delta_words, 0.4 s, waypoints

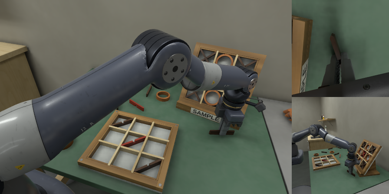R 299 489 494, -1 100 0, -1 0 -100, 6. Base. Camera 506, 1 57 82, 100 -2 0

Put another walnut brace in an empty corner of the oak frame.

R left 12 up 44 near 1 ccw 1 close 6 B500500500
